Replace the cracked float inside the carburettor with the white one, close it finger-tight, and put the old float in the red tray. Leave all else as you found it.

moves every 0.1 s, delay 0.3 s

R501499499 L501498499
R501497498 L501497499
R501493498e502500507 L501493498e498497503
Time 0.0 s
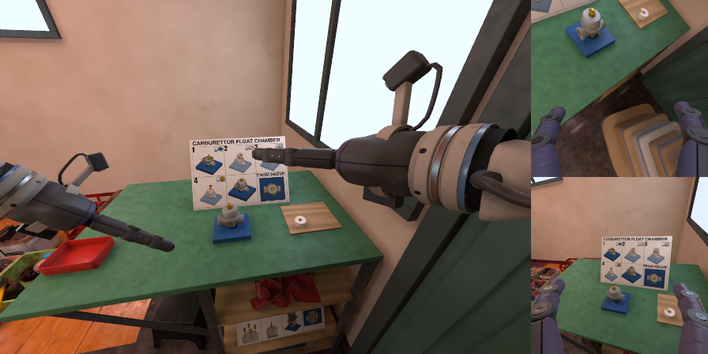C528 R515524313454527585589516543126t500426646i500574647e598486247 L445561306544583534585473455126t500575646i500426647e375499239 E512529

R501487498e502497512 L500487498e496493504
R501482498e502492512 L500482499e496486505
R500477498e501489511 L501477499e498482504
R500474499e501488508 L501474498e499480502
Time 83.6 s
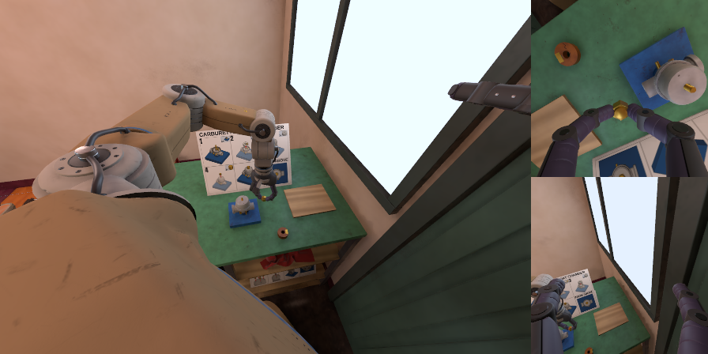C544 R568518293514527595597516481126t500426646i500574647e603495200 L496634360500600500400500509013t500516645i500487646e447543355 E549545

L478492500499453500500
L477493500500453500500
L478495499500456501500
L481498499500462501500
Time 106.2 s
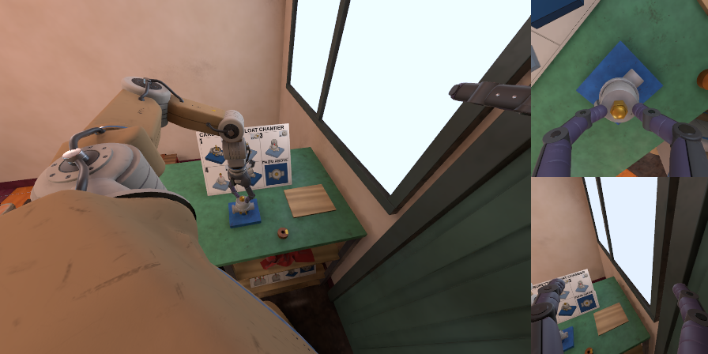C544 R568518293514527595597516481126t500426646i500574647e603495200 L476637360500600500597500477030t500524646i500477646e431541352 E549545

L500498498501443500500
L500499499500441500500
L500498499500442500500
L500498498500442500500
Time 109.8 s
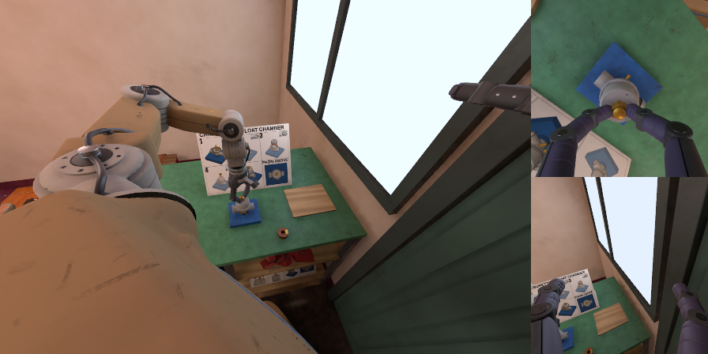C544 R568518293514527595597516481126t500426646i500574647e603495200 L476637360500600500442500418012t500514645i500485646e430544351 E549545

L500497499500550500500
L500498499500555500500
L501498499500555500500
L501498499500554500500
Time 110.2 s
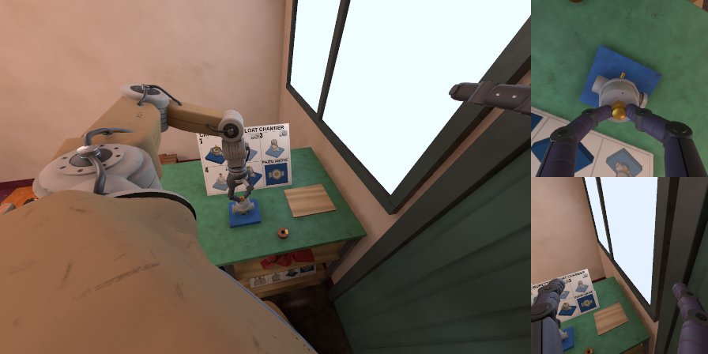C544 R568518293514527595597516481126t500426646i500574647e603495200 L476637360500600500407500463012t500514645i500485646e430543351 E549545

L501498499500556500500
L501498499500554500500
L501498498501555500500e502496501
L501498498501555500500
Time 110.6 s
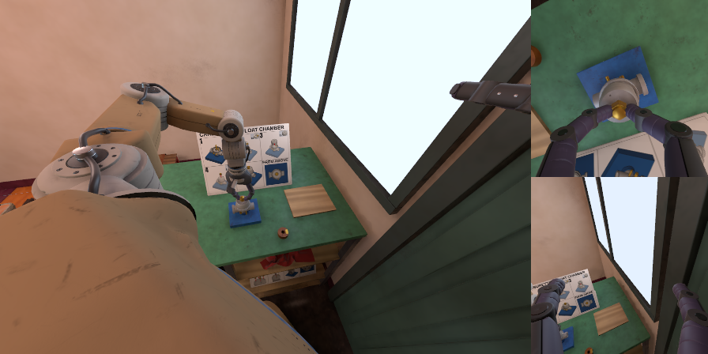C544 R568518293514527595597516481126t500426646i500574647e603495200 L476637360500600500410500544012t500514645i500485646e430543351 E549545

L501498498500555500500
L501498498500555500500
L501498498500551500500
L500498498500532500500
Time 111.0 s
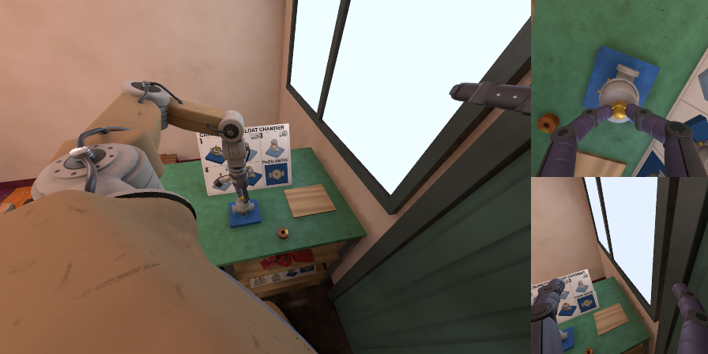C545 R568518293514527595597516481126t500426646i500574647e603495200 L476637360500600500462500592012t500514645i500485646e430542351 E549545

L500498498500512500500
hold
hold
L500497498500507500500
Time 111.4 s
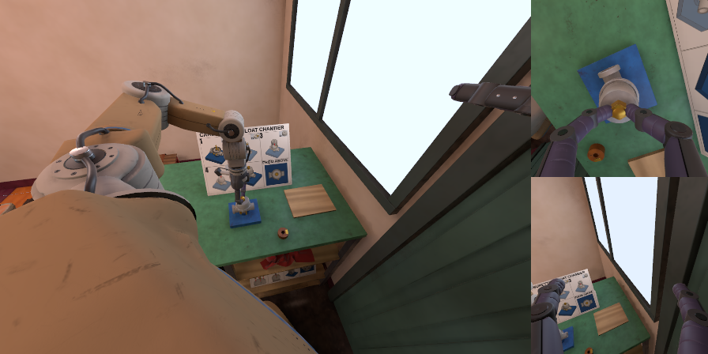C545 R568518293514527595597516481126t500426646i500574647e603495200 L476637360500600500520500598012t500514645i500485646e430542351 E549545

L500497498500514500500
L500498498500516500500
L500498498500517500500
L500497498500517499500
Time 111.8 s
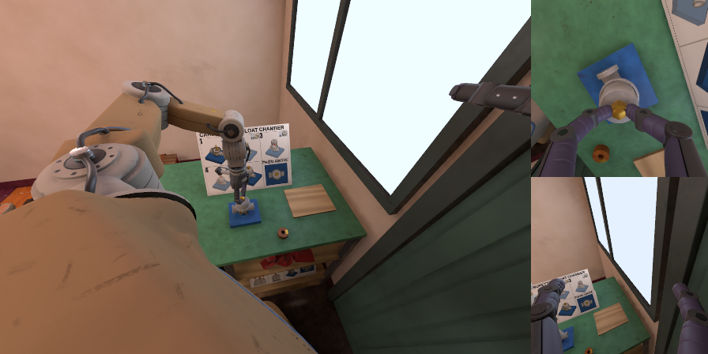C545 R568518293514527595597516481126t500426646i500574647e603495200 L476637360500600500528500596012t500514645i500485646e430542351 E549545

L500497498500517499500
L500498498500517500500e504496502
L500498498500517500500
L500497498500517500500
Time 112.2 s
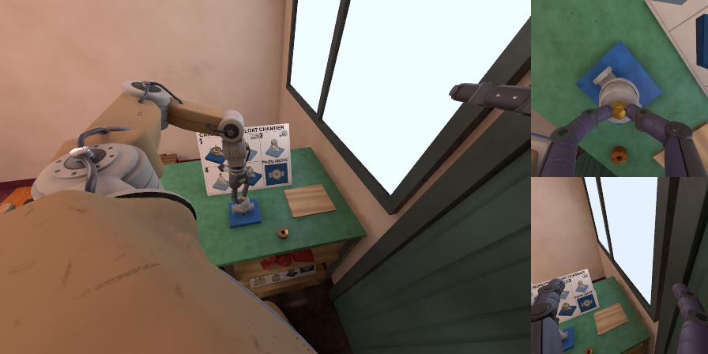C545 R568518293514527595597516481126t500426646i500574647e603495200 L476637360501600500554500584012t500514645i500485646e430542351 E549545

L500497498501517500500
L500498498501517500500
L500498498500517500500
L500497498500517500500
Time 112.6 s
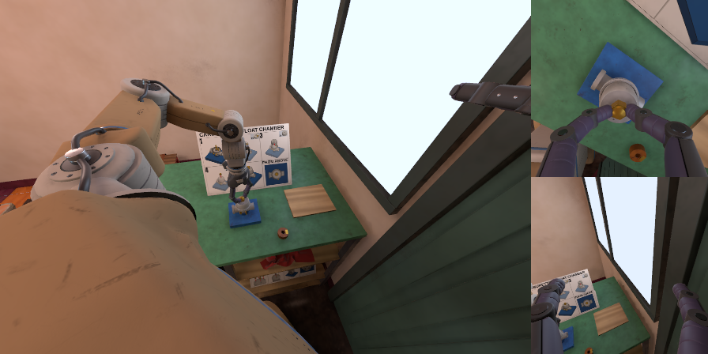C545 R568518292514527595597516481126t500426646i500574647e603495200 L476637360500600500572500570012t500514645i500485646e430541351 E549545

L500497498500516500500
L500498498500513500500
L500498497500509500500
L500497497500506500500
